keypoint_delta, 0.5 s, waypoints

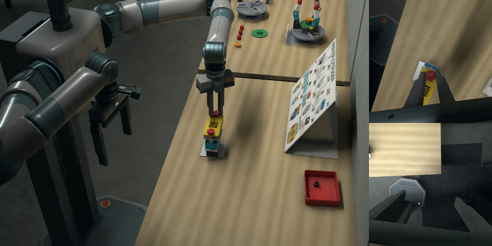R -241 970 1113, 0 100 0, -40 0 -92, 128. L 60 1192 1532, 0 100 0, 95 0 32, 25. Base. Camera 1333, -3 63 78, 100 5 0

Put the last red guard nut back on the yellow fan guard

R500500500 L500501499490501491508501512 B500500500
